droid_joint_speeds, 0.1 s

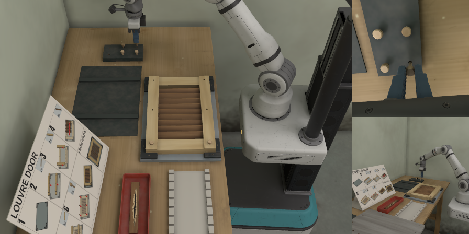R joints 26 37 80 0 63 -29, 616 -271 56, 0 0 -100, 5 -100 0, 13. Torso joints 380. Base. Camera 374 1135 1175, 3 -66 -75, -100 -5 0

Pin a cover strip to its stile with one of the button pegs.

[-0.01, -0.09, -0.11, 0.00, 0.21, 0.01, 1.00, 0.000, 0.000, 0.000, 0.00]
